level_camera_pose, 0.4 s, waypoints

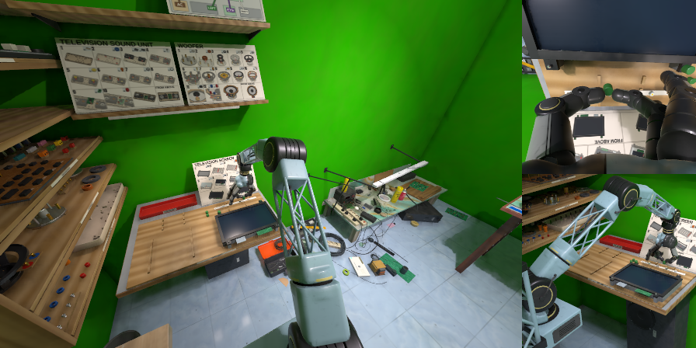R -114 737 883, -8 100 -4, -91 -9 -40, 10, tips 0 -18 159, 30 94 176, 0 15 161, -30 95 177. Base. Camera 838, 0 54 84, 100 0 0
R471684471492600496409491460010t500500500i500500500m500500500r500500500 B500500500

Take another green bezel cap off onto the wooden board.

R430685465492600497409491460000t500512493m500480488
